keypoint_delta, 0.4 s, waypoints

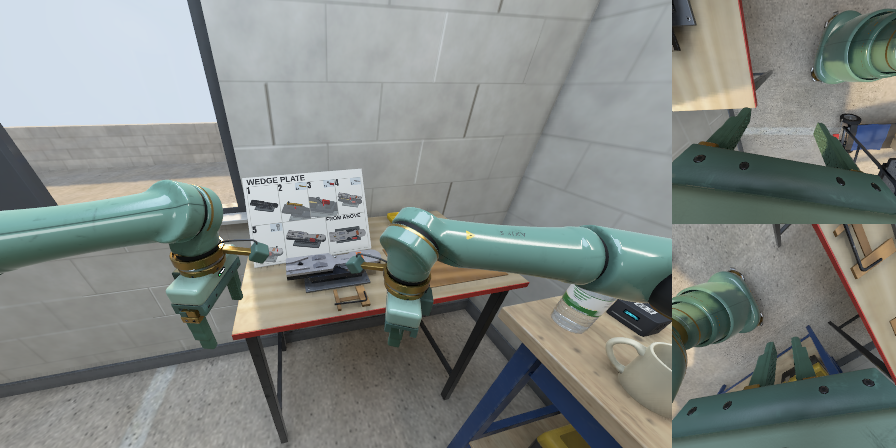R 109 386 257, 0 100 -1, 24 0 97, 22. L -201 347 262, 0 100 0, -7 0 -100, 88. Base. Head 4 31. Camera 513, 0 51 86, 100 0 0

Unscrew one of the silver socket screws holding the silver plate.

R500500500 L501500500 B526489514
